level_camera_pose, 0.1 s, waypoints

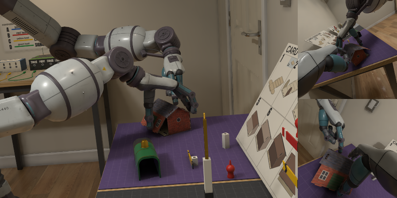R 37 362 1192, 21 98 7, 93 -22 30, 119, tips 22 -14 151, 30 130 153, 6 130 154. L 64 353 1344, 4 98 -20, -17 21 96, 0, tips 45 -96 117, 40 -136 149, 8 -50 80. Base. Camera 1212, -2 24 97, 100 9 0
R509590548521598507593478530119t500500500i500500500m500500500 L516588586504598480483521596000t500500500i500500500m500500500 B500500500

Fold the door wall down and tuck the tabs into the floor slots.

R512593549515599505594484530119t500501500 L516588586504598480484521597000i501501501m500500501
